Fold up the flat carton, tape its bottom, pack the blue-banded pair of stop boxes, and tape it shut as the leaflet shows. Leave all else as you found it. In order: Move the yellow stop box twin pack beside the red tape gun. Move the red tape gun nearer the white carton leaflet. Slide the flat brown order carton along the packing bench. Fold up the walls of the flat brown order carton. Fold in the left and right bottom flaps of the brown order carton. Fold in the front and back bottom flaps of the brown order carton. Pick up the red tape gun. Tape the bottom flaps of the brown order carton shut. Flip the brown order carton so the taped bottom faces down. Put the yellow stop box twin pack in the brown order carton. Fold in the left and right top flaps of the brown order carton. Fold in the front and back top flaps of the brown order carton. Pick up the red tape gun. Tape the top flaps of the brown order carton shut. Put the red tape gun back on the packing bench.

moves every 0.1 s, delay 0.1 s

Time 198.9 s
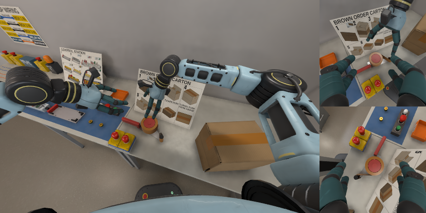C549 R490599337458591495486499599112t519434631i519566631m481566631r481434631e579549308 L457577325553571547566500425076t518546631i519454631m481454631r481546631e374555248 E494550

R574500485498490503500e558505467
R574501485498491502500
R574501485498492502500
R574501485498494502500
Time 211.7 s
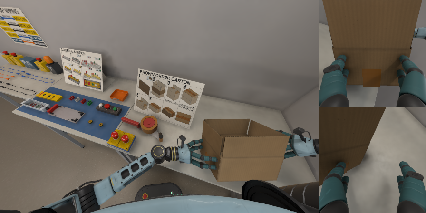C549 R635629301455579542567499574112t518433631i519566631m481566631r481434631e621552220 L553628290600500503502445417111t519566630i519434631m481434631r481567630e434618246 E494550

R495511506t504490494 L505509505526499501500
R495512507 L505511506526499501500t499498502i500504501
R495514507 L505513506526499501500r500495502
R495515508 L505514507526499501500
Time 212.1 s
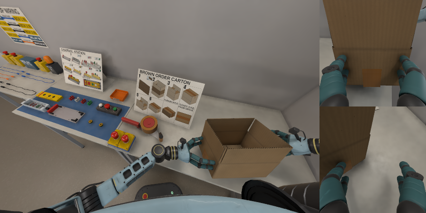C549 R635633303454579542567500574112t519434631i519566631m481566631r481434631e622553223 L553631292600500503503471404111t519566631i519434631m481434631r481567630e438618245 E494550

R494517509t504489495 L504516508526500501500i500503501
R494517508 L504515508521500501500
R494516506 L504514505514499500500t500497501
R494513503 L505512502r500495503
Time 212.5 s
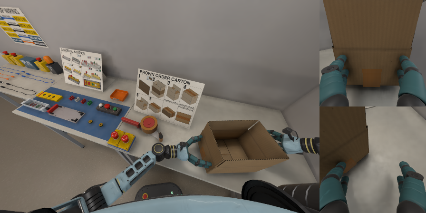C549 R634638306454579542567500574112t519434631i519566631m481566631r481434631e623555227 L553636295600500503503496400111t518567631i519434631m481434631r481567630e442618244 E494550

R495510500t503489495 L505509499
R495507499 L505506499t500497501r500494503
L505502499500500500500
hold
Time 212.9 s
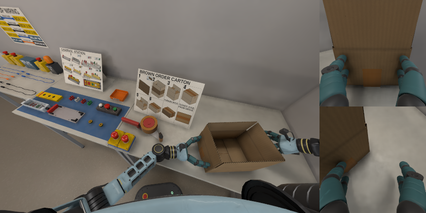C549 R635641307454579542567500574112t519434631i519566631m481566631r481434631e624556230 L553640295600500503503500400111t518566631i519434631m481434631r481567631e444618244 E494550

hold
Rt502488495 Lm500503502
Li500502501r500493502
R495501500 L504498498
R500500500 L498497498t500497501m500503501
R506498500t501488495 L491495498
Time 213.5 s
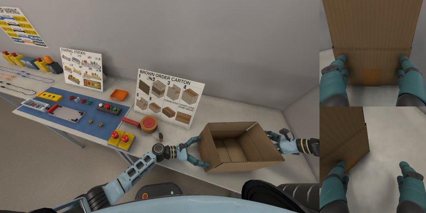C549 R635641307454578542567500574112t520434631i519566631m481566631r481434631e624556230 L553640295600500503503500400111t518566631i519434631m481434631r481566631e444618244 E494550

R512494500t501490495 L486491498500499501500
R516489500t500495497 L483485499500499503500i500501500m500501500e474499502
R515477500t499505502 L484474498500500509500t500501500i500499500m500498499r500501500e463495515
R512464500t498509504 L487462499500500514500t500502499i500498499r500504498e456489532
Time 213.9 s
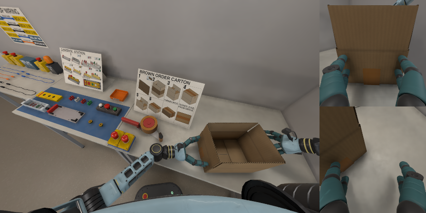C549 R638640307454579542568500574112t520423627i519566631m481566631r481434631e624556231 L550638295600501503503500400111t518564632i519436632m481437632r481561633e439618243 E494550

R509453500t499509504 L491452498500500518500t500502499r500505498e458482544
R507446500500499500500t499506502 L491449498500500518500
R505440499499495499500 L481457500499500515500
R501435499499491499500 L470469503499501511500
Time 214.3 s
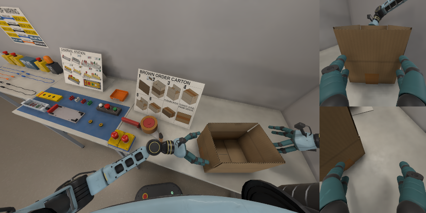C549 R642627307455579542568500573112t519433631i519566631m481566631r481434631e624554228 L547625295598519503503501400111t518566631i519434631m481435631r481565631e426614254 E494550

R494435499499487498500 L462479504499502508500
R485441500498486498500 L458482504500503506500
R471453501498485498500 L457483505500503506500
R459466501498485498500 L457484505500503505500
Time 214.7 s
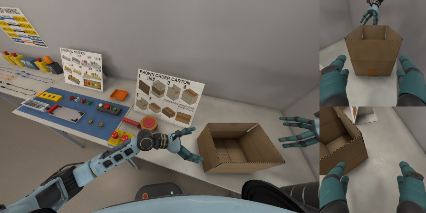C549 R641608307452580536559500581112t519434631i519566631m481566631r481434631e623550226 L536617296595530502502500400111t518566631i519434631m481434631r481566631e417610259 E494550

R446479501499485498500 L457485505500502506500
R437489501499486498500e498501492 L456485504500502506500
R430495501499486498500 L456484504499501506500
R427497501499487498500 L456484505499500505500
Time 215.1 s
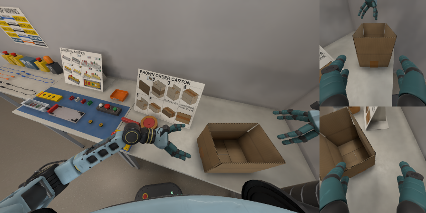C549 R626599308450582526546500589112t519434631i519566631m481566631r481434631e623548223 L523612298593536500499501400111t518566631i519434631m481434631r481566631e406604259 E494550

R426498502499487498500 L457484505499500505500e469477496
R426499502499488498500 L457485505500499505500
R426499501499488498500 L457484504500498505500
R425499501499489498500 L456484504499497506500
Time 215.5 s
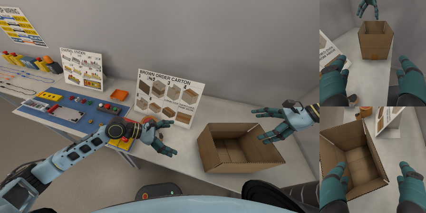C549 R604599309450584518533500594112t519434631i519566631m481566631r481434631e623548223 L509607300591542500500501400111t518566631i519434631m481434631r481566631e396597258 E494550

R425499501499490498500 L456484504499496506500
R425499501500490499500e506503527 L456484504499496506500
R425499501500491499500e506504533 L457484504499495505500
R425499501500492499500e505506541 L457484504499494505500
